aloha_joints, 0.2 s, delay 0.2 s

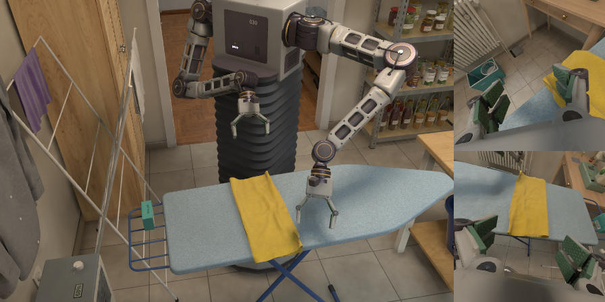R joints 22 11 -74 124 -5 -82 -139, 349 189 1041, 55 47 -69, 64 -77 -1, 112. L joints 92 87 -125 107 -159 37 88, 561 573 970, 67 28 -69, 39 -92 1, 91. Torso joints 492. Camera 1422 896 1917, -64 -49 -59, -59 81 -3
[1.598, 1.526, -2.183, 1.868, -2.778, 0.648, 1.528, 0.81, 0.386, 0.184, -1.299, 2.162, -0.081, -1.431, -2.427, 1.00, 0.492]

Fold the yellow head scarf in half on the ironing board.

[1.542, 1.697, -2.152, 1.834, -2.784, 0.257, 1.226, 0.93, 0.387, 0.185, -1.298, 2.161, -0.080, -1.431, -2.428, 1.00, 0.492]
